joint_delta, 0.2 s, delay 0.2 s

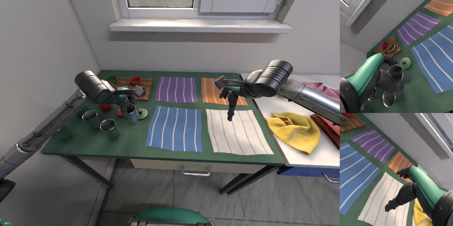R joints 57 60 -54 123 -136 79 -125, 495 -199 943, 0 0 -100, 100 0 0, 96, tips 15 -12 123, 21 106 124, 4 106 125, -13 107 122, -28 104 102. L joints 33 45 -31 124 31 -88 44, 483 183 916, -1 0 -100, -100 1 1, 50, tips 16 -13 124, 24 -77 125, 7 -79 125, -10 -42 56, -22 -41 51. Torso joints 259. Base. Camera 130 3 1309, 66 3 -75, 4 -100 0

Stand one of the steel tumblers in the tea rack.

R500500500500501500500500 L624410471280502552405485t501485498i499507499m500509498r500500500l501500500 B500500500
